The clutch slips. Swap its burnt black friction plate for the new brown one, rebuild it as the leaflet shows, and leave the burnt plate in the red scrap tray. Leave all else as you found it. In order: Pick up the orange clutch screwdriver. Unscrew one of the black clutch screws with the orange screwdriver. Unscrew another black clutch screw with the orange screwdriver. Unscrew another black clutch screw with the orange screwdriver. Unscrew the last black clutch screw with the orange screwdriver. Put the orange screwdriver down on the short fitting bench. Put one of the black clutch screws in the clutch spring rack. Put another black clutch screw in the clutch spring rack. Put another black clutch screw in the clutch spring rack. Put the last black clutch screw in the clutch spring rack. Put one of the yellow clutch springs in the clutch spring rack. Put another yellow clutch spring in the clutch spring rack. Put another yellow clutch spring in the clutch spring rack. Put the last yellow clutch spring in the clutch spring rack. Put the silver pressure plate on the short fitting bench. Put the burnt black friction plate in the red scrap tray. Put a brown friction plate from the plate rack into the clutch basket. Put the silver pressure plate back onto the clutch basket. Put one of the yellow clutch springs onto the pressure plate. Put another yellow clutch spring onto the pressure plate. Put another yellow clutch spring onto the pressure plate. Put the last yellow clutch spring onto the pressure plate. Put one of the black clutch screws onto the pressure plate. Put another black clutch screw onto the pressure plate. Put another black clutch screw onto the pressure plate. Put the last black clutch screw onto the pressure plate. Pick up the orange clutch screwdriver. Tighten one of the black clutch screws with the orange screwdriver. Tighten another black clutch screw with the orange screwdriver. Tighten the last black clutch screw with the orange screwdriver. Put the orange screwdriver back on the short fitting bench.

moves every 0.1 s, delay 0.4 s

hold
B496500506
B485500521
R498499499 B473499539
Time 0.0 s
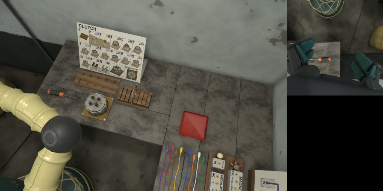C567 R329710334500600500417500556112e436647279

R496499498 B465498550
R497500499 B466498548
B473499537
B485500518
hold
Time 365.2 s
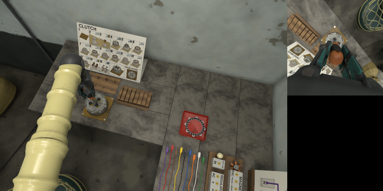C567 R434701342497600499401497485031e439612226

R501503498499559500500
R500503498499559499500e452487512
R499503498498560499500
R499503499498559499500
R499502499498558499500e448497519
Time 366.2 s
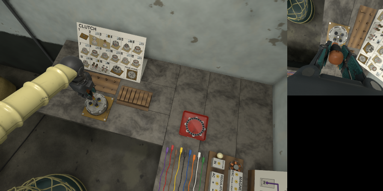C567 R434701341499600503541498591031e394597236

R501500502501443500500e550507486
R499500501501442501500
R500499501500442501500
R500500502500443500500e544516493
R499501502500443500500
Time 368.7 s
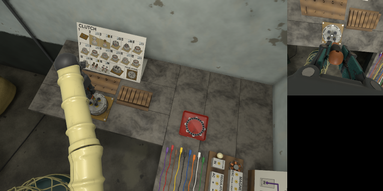C567 R433700341502600500591498459031e465637226

R500502500499523501500e495495502
R499502501499546500500
R498502501499556500500e484483503
R498502501499556500500
R500502502499556500500
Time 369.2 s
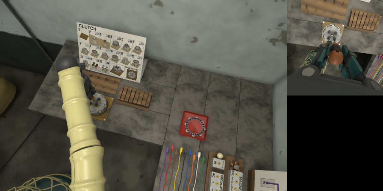C567 R433701341502600501592498461031e466637225

R501503502499557500500e481481503
R500503502499557500500
R500503501499558499500e478480502
R500503501499559499500
R501503501499558499500
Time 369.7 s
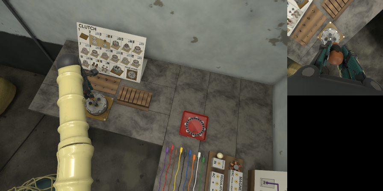C567 R433701341501600499521499402031e458628225

R501503501499559500500e472479503
R502503500499560500500
R502503500499560500500e468480504
R501503500498558499500
R501503499498559499500e462480507
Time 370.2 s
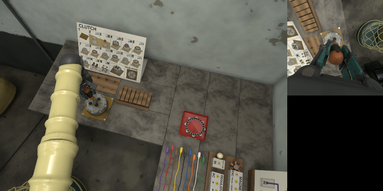C567 R433701342498600498418498443031e446618226

R501503498498559499500
R501503498499559500500
R500503498499560500500e454484510
R499503498498560499500
R499503498498559499500e450489515
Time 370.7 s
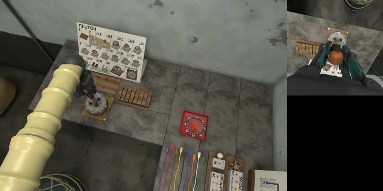C567 R434701342497600501412497547031e429607227

R499503498498558499500
R499503498498558500500
R499499499498542499500
R499494500
R500493501499487499500
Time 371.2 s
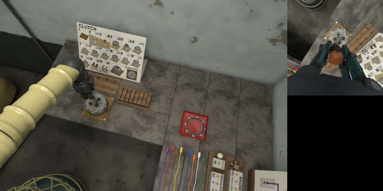C567 R434701341498600503501497600031e406598232

R499495502500460500500e536502488
R500499502500446501500e550505485
R501500502500442501500
R499500502500443501500
R498499502501442500500e548514490
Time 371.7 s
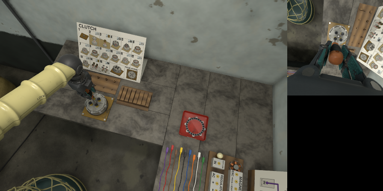C567 R434699341500600502538498592031e392597236

R499500501501442500500
R500501501500442501500
R499500501500442501500
R498500502500442500500e538521497
R499500501500442500500
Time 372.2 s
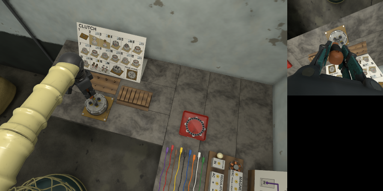C567 R433699342498600500430498572031e417602229

R499500500500442501500
R498500500500443501500
R498499499501442500500e528522499
R498500499501442500500
R499500499500443500500
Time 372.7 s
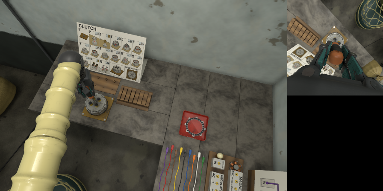C567 R433699342498600498404498471031e438612227

R499500499500444500500e522521501
R498500499500444500500
R499500499500444500500
R500499499500445501500e519520500
R499500499500445500500
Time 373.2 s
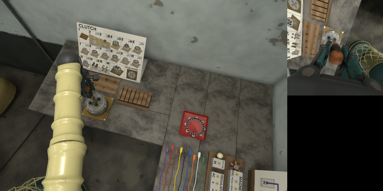C567 R433699342501600498471498404031e452623226

R500500499500445500500e517520500
R500502499500455500500
R500506499500477500500
R500507498
R500505499500500500500
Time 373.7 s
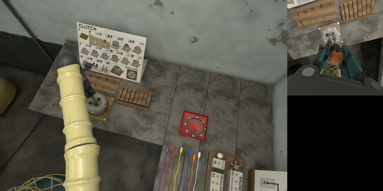C567 R433699342502600500576498435031e463634226

hold
hold
R500503501500523500500
R499503500500547500500e489487501
R498503501499556500500
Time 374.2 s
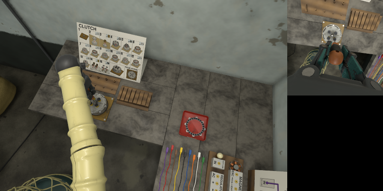C567 R433701341502600501592498461031e467638226

R498503501499556500500
R499503502499556500500e483481502
R500503502499557500500
R501503502499558500500
R500503501499559500500e478480501
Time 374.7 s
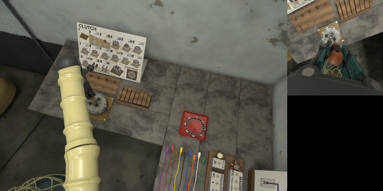C567 R433701341501600499550498414031e463634226

R500503501499558499500
R501502501499560499500e474479502
R501503501499559499500
R501503500499559500500
R502503500499559500500e469479503
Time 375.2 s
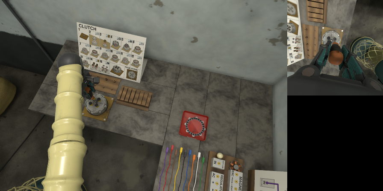C567 R433701342499600498459498409031e453623226

R502503499498559500500
R502503499498560500500e463480506
R501503498498559499500
R500503498498559499500e457482508
R500502498498559499500
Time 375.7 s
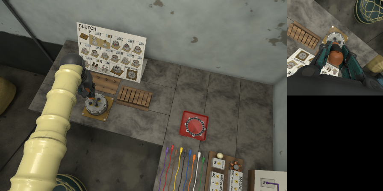C567 R434701342497600500400497505031e438612226

R500502498498559499500
R500503498499560499500e450488514
R499503498499559499500
R499503498499559500500
R499499499498542499500
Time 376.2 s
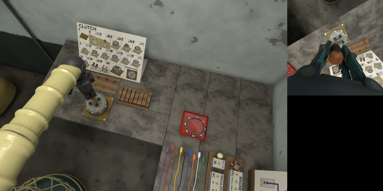C567 R434701341497600502458497591031e417602229

R499495500498519499500
R500493501499488499500e510500496
R500495500500460500500e535502488
R500499501500446501500e547505486
R500500503500442501500
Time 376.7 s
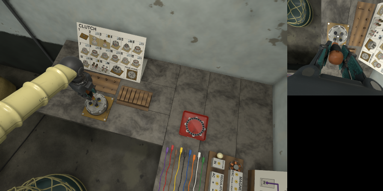C567 R434701341499600503546498589031e393597236

R500499503500443500500e548511489
R499499501501443500500
R499500501501443501500
R499500501500442501500e542519494
R499500501500442500500
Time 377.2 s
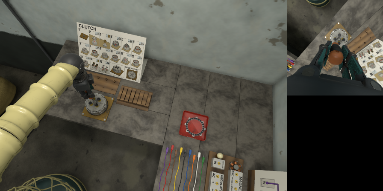C567 R434699342498600501466499594031e409599231

R499500501500443500500e537521496
R498499501500442501500
R498500501500442501500
R498501500501443500500
R498500500501442500500e528522499
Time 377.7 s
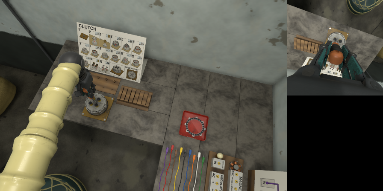C567 R434699342498600499401498514031e432608227

R498499500500442500500
R500500500500443500500
R499500499500443501500e522522500
R498499499500444501500
R499501499500445500500e519521501
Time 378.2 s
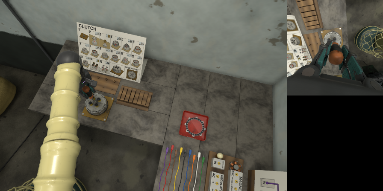C567 R433699342500600498442498419031e448619226

R499501499500445500500
R499500498500445500500
R500499498500445500500e517520500
R500502499500455500500
R501508498500477501500
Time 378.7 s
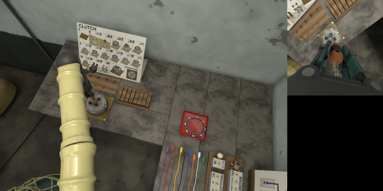C567 R433699342502600499542498409031e460631226

R499509498
R499505498500499500500
hold
hold
R500505500499512501500
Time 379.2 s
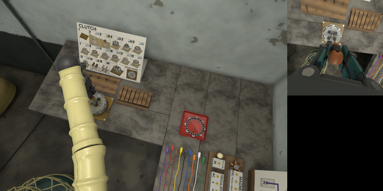C567 R433701341502600500592499460031e467639226

R500505500499524500500
R500505501499529500500e493493502
R500505501499529500500e493493502
R500505501499529500500e493492502
R500505501499528500500e492492502
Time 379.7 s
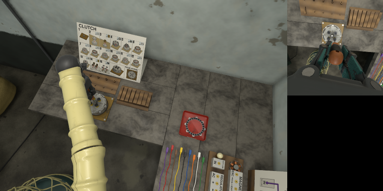C567 R433701341502600501589499455031e467639225

R500505501499528500500e492492502
R500505501499529500500e492491501
R500505501499529500500e491490501
R500505501499529499500e490490501
R500505500499529499500e491491501
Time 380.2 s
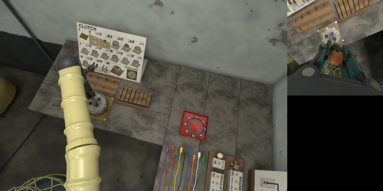C567 R433701341501600499551499414031e463634226

R501505500500529500500
R501505500499529500500
R500505501499529499500
R499505501499528499500
R500505500499528500500e490491502
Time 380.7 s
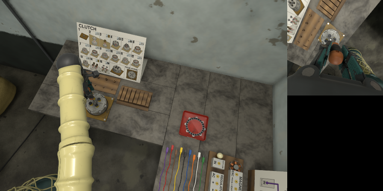C567 R433701341501600499501499400031e459629226

R501505500499529500500e490492502
R501505501499529500500e489491502
R500505501499529500500e488491503
R500505500499529499500e487490502
R500505500499529499500e487490502
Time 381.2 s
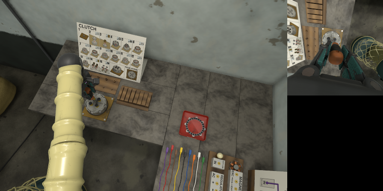C567 R433701341499600498451498413031e453623226

R501505501499529500500
R500505501499530500500
R500500500500495500500
hold
hold
